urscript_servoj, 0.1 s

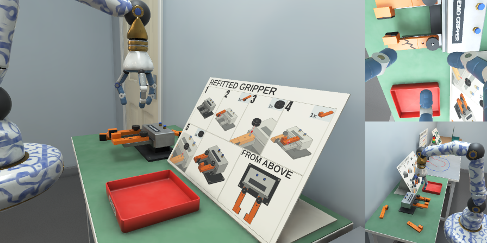R joints 8 10 -8 100 1 70 20, 453 -109 1040, -1 -1 -100, 80 -59 0, 66, tips 0 -48 147, 33 19 147, -33 19 147. Torso joints 482. Base. Camera 212 -821 1165, 47 85 -24, 88 -48 2
servoj([0.1407, 0.1699, -0.1378, 1.7507, 0.0118, 1.2271, 0.3558])
rq_move(137)
set_thumb([0.000, -0.048, 0.147])
set_index([0.033, 0.019, 0.147])
set_middle([-0.033, 0.019, 0.147])
set_torso([0.482])
set_base([0.000, 0.000, 0.0000])

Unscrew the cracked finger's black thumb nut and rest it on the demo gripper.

servoj([0.1017, 0.1846, -0.1765, 1.7564, 0.0223, 1.2047, 0.7807])
rq_move(175)
set_thumb([0.000, -0.036, 0.146])
set_index([0.023, 0.013, 0.146])
set_middle([-0.023, 0.013, 0.146])
